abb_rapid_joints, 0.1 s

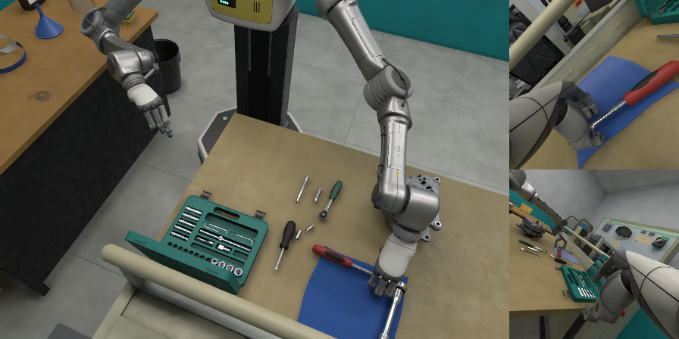R joints 30 45 -46 124 38 -34 19, 585 -37 152, 29 47 -84, 49 68 55, 33, tips 13 17 134, 16 85 135, 7 47 80, -11 43 71. L joints 39 55 -26 51 71 -49 -20, 723 648 24, 1 6 -100, -99 11 0, 36, tips 14 -24 135, 25 -76 136, 6 -77 135, -12 -77 131. Torso joints 680. Camera 1195 484 993, -55 -22 -80, -38 92 1
T_ROB_R: MoveAbsJ [29.8,44.8,-45.5,124.2,37.5,-34.3,19.3], vmax, fine, tool0;
T_ROB_R: g_MoveTo 32.9;
T_ROB_R: Set_thumb [13.1,16.8,133.7];
T_ROB_R: Set_index [16.0,84.7,135.0];
T_ROB_R: Set_middle [6.9,47.2,80.0];
T_ROB_R: Set_ring [-10.6,43.4,71.2];
T_ROB_L: MoveAbsJ [39.1,55.3,-25.5,50.5,70.6,-49.4,-19.8], vmax, fine, tool0;
T_ROB_L: g_MoveTo 36.2;
T_ROB_L: Set_thumb [14.2,-24.3,134.5];
T_ROB_L: Set_index [25.0,-76.5,135.5];
T_ROB_L: Set_middle [6.4,-77.0,135.2];
T_ROB_L: Set_ring [-11.6,-77.1,131.5];
Set_torso [680.1];

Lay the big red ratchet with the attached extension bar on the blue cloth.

T_ROB_R: MoveAbsJ [29.8,44.8,-45.5,124.3,37.5,-34.3,19.3], vmax, fine, tool0;
T_ROB_R: g_MoveTo 32.8;
T_ROB_R: Set_thumb [12.9,16.5,134.1];
T_ROB_R: Set_middle [6.9,46.7,79.3];
T_ROB_R: Set_ring [-10.5,43.5,70.8];
T_ROB_L: MoveAbsJ [38.5,58.0,-24.7,55.7,69.8,-52.2,-16.1], vmax, fine, tool0;
T_ROB_L: g_MoveTo 36.0;
T_ROB_L: Set_thumb [14.3,-24.3,134.6];
T_ROB_L: Set_index [24.9,-76.3,136.0];
T_ROB_L: Set_middle [6.3,-77.6,134.5];
T_ROB_L: Set_ring [-11.8,-77.0,130.7];
